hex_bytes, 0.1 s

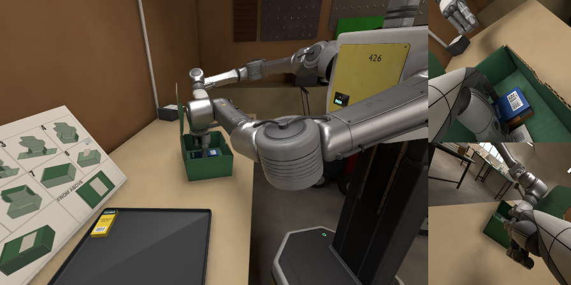R -51 322 947, 5 97 -24, 17 -24 -96, 0, tips 30 105 101, 29 155 105, 5 37 83, -10 34 77. L -56 393 718, 1 100 -2, 17 -2 -98, 27, tips 15 -20 122, 17 -79 122, 7 -48 70, -11 -45 62. Camera 1263, -2 43 90, 100 4 0

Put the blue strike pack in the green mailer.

800800800800800800FF68008008008008008008008008008008008007FF7FF7DE800800800B937FD810801800800800800800800800800800
